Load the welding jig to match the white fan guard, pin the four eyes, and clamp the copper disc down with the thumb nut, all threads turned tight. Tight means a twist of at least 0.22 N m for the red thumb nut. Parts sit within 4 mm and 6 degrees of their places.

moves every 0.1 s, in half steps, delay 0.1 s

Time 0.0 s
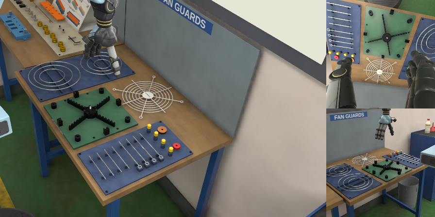C539 R463714585500600500432500574153t500408676i530590678m500590678r470590678e405573513

hold
Ri500503499r500503499
Ri500513494r500513494
Ri500520490r500520490
Ri500528482r500528482
Ri500522485r500522485
Ri500515489r500515489
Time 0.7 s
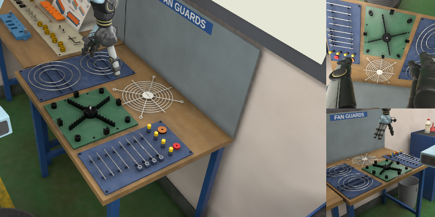C539 R462714585500600500432500574153t500407676i530620661m500590678r470620661e405573513

Ri500508494r500508494
hold
hold
R494506507500498500500t500504500m500497500
R484518521501496502500t500507500m500493500
R466538543505492505500t500510500m500490500
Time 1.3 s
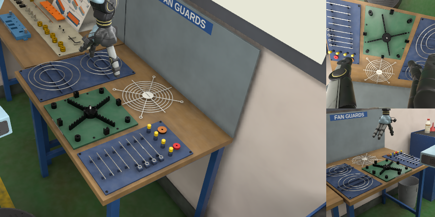C539 R460717587499600501431499573150t500412676i530623658m500585679r470623658e406574514

R449558563507486506500t500511500m500489500
R437572579508482508500t500510499m500490499
R430578588508482508500t500508499m500490499
R430580590508482508500t500507499m500490499
R428580589510480509500t500506500m500489500
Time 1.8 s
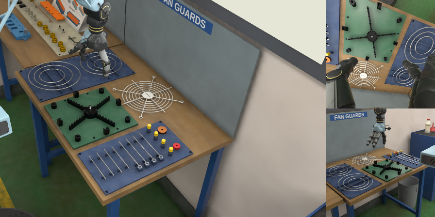C539 R446733606492600505422491562122t500425676i530623658m500570678r470623658e416583527

R428580589510480511500t500507500m500489500
R430580590510480511500t500507500m500488500
R430582590508482510500t500508500m500488500
R432582588508482510500t500509500m500488500
R439584577508484510500t500509500m500488498
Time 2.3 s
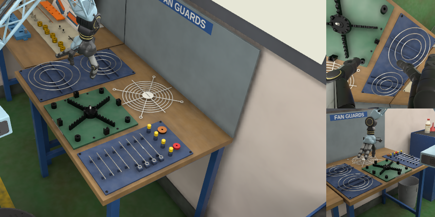C539 R426756630481598509414479546093t500435676i530623658m500551678r470623658e427600545

R453586562506486508500t500509500m500488492
R466584543505490505500t500509500m500488487
R479578528503494503500t500509500m500489485
R490560514t500509500m500490490
R499536506t500510497m500490495
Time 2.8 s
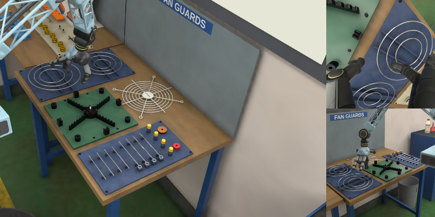C539 R419774639476597510412475540065t500446676i530623658m500534662r470623658e433617558

R500516500t500511491m500490498
R500506498502500500500t500512487m500490499
Rt500511484m500494499
Rt500510489m500495500
Rt500509494m500496500
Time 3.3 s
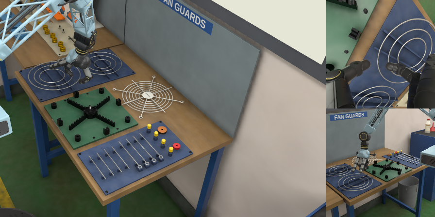C539 R419776639476597511412474540035t500464660i530623658m500522660r470623658e434619558

Rt500507498
Rt500506500
Rt500505501
Rt500506501
Rt500505500
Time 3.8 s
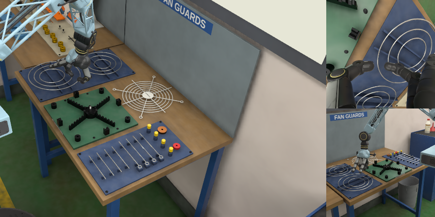C539 R419776639476597511412474540023t500473658i530623658m500519660r470623658e434619558

Rt500505500
R500506502t500501499m500498499
R500518506t500502499i500499500m500495498r500499500
R502530509t500502500i500501499m500500501r500501499
R502538509t500502499i500501499m500498499r500501499
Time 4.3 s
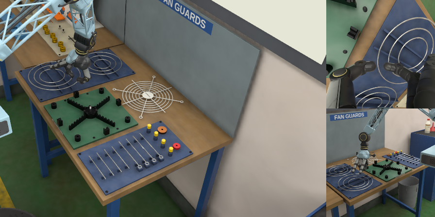C539 R419779640476597510412474540017t500477658i530621661m500516659r470621661e435622560

R502536507502500499500t500502500m500503501
R501530504i500505496r500505496
R500520500
Ri500503497r500503497
R500502500500500500500
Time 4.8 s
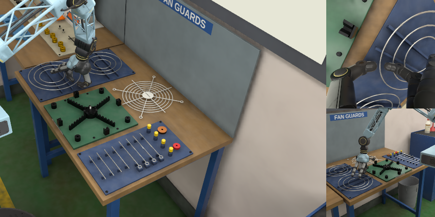C539 R419786641477597511412474540017t500479658i530625657m500519660r470625657e436626563

hold
hold
R500498500t500503500m500497500
Rt500505500m500495500
hold
Rt500504500m500495500
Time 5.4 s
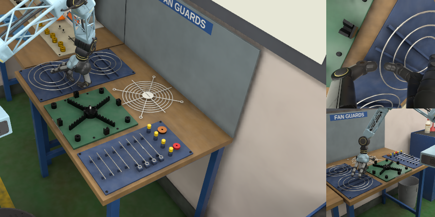C539 R419785641477597511412474540010t500482658i530625657m500515660r470625657e436626563

R500500500t500503500m500495500
Rt500503500m500495500
Rt500504500m500495500
Rt500504500m500495500
Rt500504500
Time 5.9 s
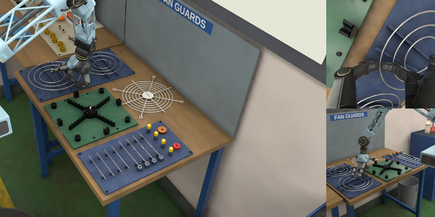C539 R419786641477597511412474540000t500486658i530625657m500509660r470625657e436626563

Rt500499500m500499500
Rt500502498i500497502m500495497r500497502
Ri500495504r500495504
R500496500t500503498i500494505m500494497r500494505
R500490500t500503499
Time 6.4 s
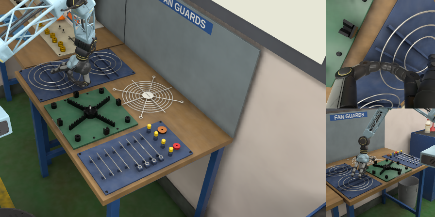C539 R419785641477597511412474540000t500487657i530621659m500507659r470621659e436626563

R498476500t500503499i500496503r500496503
R498458501i500496503r500496503
R493432504t500504498i500496503m500494497r500496503
R486408507t500505498i500496503m500493496r500496503
R474388512
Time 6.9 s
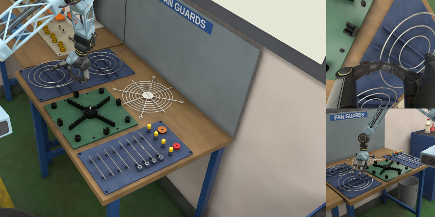C539 R418775642477597512412474540000t500488658i530615664m500506660r470615664e433617558

R458374518t500506497i500497503m500492495r500497503
R442370526i500497502m500491495r500497502e437422478
R430374534t500504498i500497502m500493496r500497502
R416384539t500502499i500500499m500495498r500500499
R404396544
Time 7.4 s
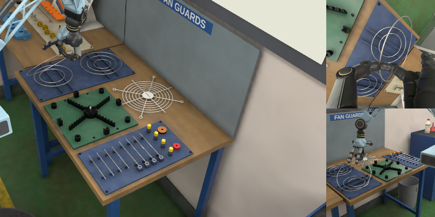C539 R403741648477597512412474540000t500489658i530611668m500506660r470611668e417598553

R395408550i500504497r500504497
R385422553
R379436556
R376450557
R397442546i500502499m500496497r500502499
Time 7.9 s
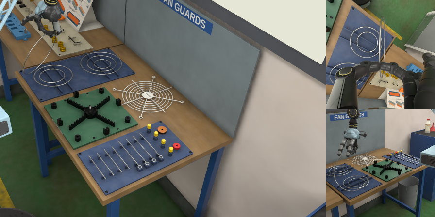C539 R377723660477597511412474540000t500488658i530614665m500506660r470614665e401592558

R438420525
R493414486502502500500
R540434438500504500500
R574466403500506502500
R591486387500506502500
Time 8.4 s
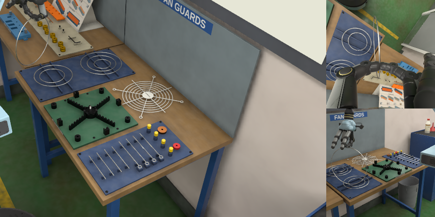C539 R371707658478597512413475542000t500489658i530616664m500505660r470616664e396582546

R595498380498506501500
R595500380498506500500
R593500379498506500500
R593500379498506500500
R593500379498506501500
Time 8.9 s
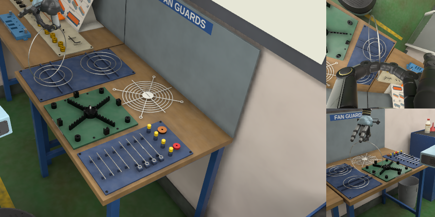C539 R394706628478597513415475546000t500489658i530616664m500505660r470616664e397572522

R592502381498506501500
R588502388498506500500
R579504400496504499500
R561514421496504499500
R543530445
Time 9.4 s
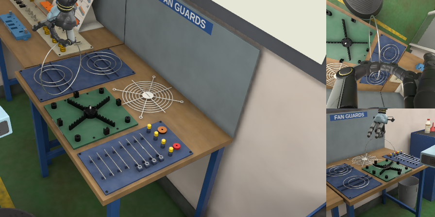C539 R416707599479597514417475551000t500489658i530616664m500505660r470616664e394568507

R526536470
R512530486
R503518497
hold
hold
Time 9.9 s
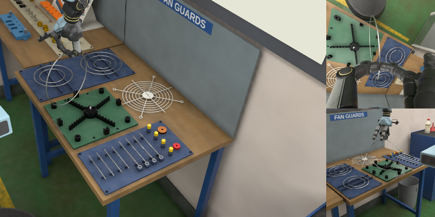C539 R420713595479597513418475551000t500489658i530616664m500505660r470616664e398569507

hold
hold
R489506510
R481514520
R476522523
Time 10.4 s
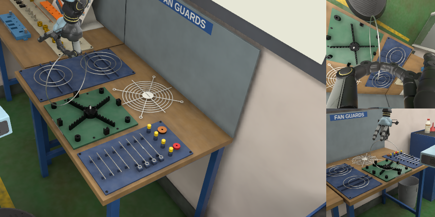C539 R418714597479597513418475551000t500489658i530616664m500505660r470616664e398570509

R481524518
R500520502
R524516486
R561516462
R591518441
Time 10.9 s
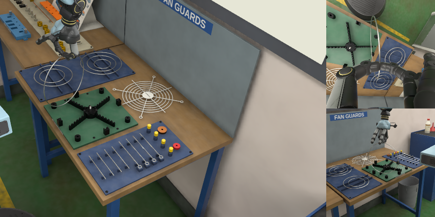C539 R419719597479597513418476551000t500489657i530616664m500506659r470616664e403572510

R610532431
R614546432500496500500
R612560440500492500500
R610570447500488500500
R607584459500488500500e594562503
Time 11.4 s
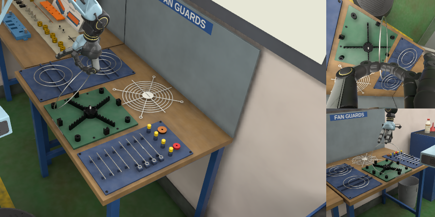C539 R449730580478597512415474547000t500489657i530616664m500506659r470616664e421580504

R603594468499486498500e596570510
R593604476499486498500e596578514
R583612482499488498500e593586515
R569620487500490498500e587590522
R558622490
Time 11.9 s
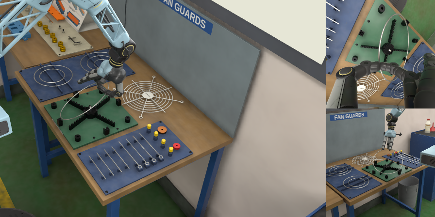C539 R469754575476597510411474538000t500489658i530616664m500506660r470616664e445601507

R539610491
R523592491499498498500
R512558495
R505530497
R502510499
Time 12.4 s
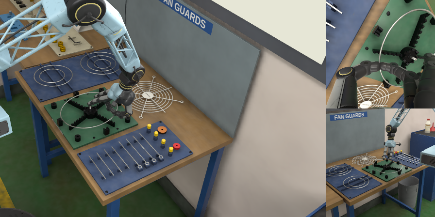C539 R477776573476597509410474536000t500489657i530616664m500506660r470616664e456615511

hold
R500500500500500498500
hold
hold
R500500498
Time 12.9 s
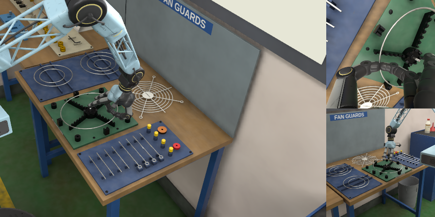C539 R477777573477597509410475536000t500489657i530616664m500506660r470616664e456615511

hold
hold
R504504509500496500500
R507508520500492500500
R508512525500490500500
R507512522500492500500
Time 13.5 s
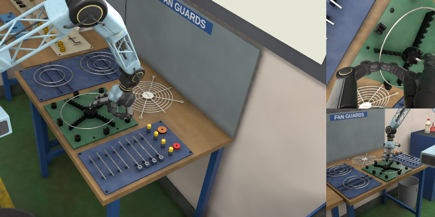C539 R478778575477597508409475533000t500489657i530616664m500506660r470616664e457617513

R502516515500494500500
R502516507
R502510500
hold
hold
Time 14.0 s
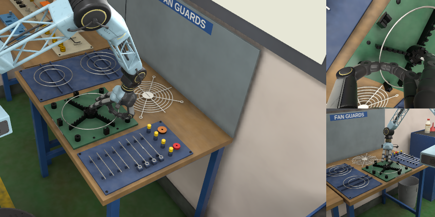C539 R479781578476597507408475530000t500489657i530616664m500506660r470616664e458620515

hold
Rt500502499m500497498
Rt500501500m500499500
Rt500499500m500501500
hold
Rt500498500m500502500
Rt500498500
Rt500496500m500504500
Rt500492500i500503498m500508500r500503498
Rt500487501i500505496m500511500r500505496
Rt500491500i500506495r500506495
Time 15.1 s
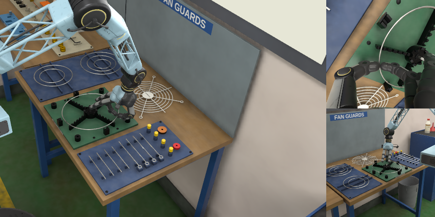C539 R479781578477597507408475530006t500483658i530618663m500512660r470618663e458620515

Rt500496500i500505496r500505496
Ri500504497r500504497
R500498500t500501500
R500480502
R499456506i500501499r500501499
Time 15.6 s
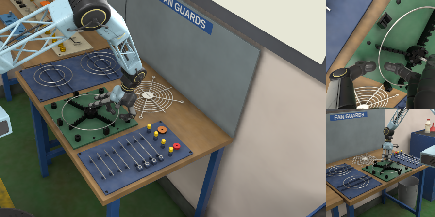C539 R478780578477597507408475530019t500477658i530623658m500519660r470623658e458619515

R498420522t500501500
R496402548500502500500
R495418592500504500500t500501500
R491454626500504502500
R490484646500504502500
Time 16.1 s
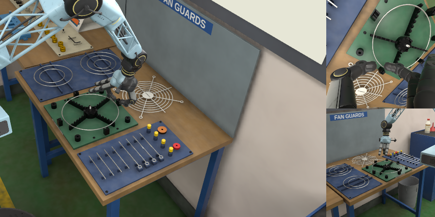C539 R478762590477597508408476531018t500478658i530623658m500519660r470623658e451611520

R491496650500504502500
R489498648500504500500
R489502648502504500500
R491502648502506500500
R491500648502506499500
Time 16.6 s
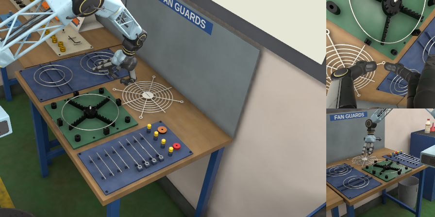C539 R475761628476597508410474535017t500479658i530623658m500519660r470623658e449625543

R491500648502506499500
R489502650
R490508646502504499500
R490516638502504499500
R491538615502504499500
